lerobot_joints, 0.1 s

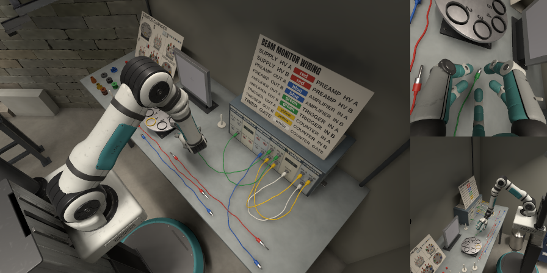R joints -1 50 120 -76 -42 121, 533 175 91, 27 66 -70, 80 -56 -21, 43, tips 0 -29 147, 28 -9 147, 17 24 147, -17 24 147, -28 -9 147. Torso joints 844. Base. Camera 186 -435 1064, 34 46 -82, 74 -67 -7
{"j1.pos": -1.1, "j2.pos": 49.8, "j3.pos": 120.3, "j4.pos": -76.2, "j5.pos": -42.5, "j6.pos": 120.9, "grip.pos": 27, "thumb_x.pos": 0.0, "thumb_y.pos": -29.5, "thumb_z.pos": 146.8, "index_x.pos": 27.8, "index_y.pos": -8.7, "index_z.pos": 146.7, "middle_x.pos": 16.9, "middle_y.pos": 24.0, "middle_z.pos": 146.9, "ring_x.pos": -17.3, "ring_y.pos": 23.9, "ring_z.pos": 146.6, "little_x.pos": -28.1, "little_y.pos": -8.8, "little_z.pos": 146.5, "t1.pos": 843.8, "forward.pos": 0.0, "left.pos": 0.0, "turn_left.pos": 0.0}

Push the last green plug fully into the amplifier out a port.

{"j1.pos": -1.3, "j2.pos": 51.3, "j3.pos": 118.6, "j4.pos": -78.6, "j5.pos": -43.0, "j6.pos": 121.6, "grip.pos": 27, "thumb_x.pos": 0.0, "thumb_y.pos": -28.9, "thumb_z.pos": 146.7, "index_x.pos": 27.9, "index_y.pos": -8.7, "index_z.pos": 146.7, "middle_x.pos": 16.9, "middle_y.pos": 24.1, "middle_z.pos": 146.8, "ring_x.pos": -16.8, "ring_y.pos": 23.2, "ring_z.pos": 146.9, "little_x.pos": -28.2, "little_y.pos": -8.7, "little_z.pos": 146.5, "t1.pos": 843.9, "forward.pos": 0.2, "left.pos": 0.0, "turn_left.pos": 0.0}
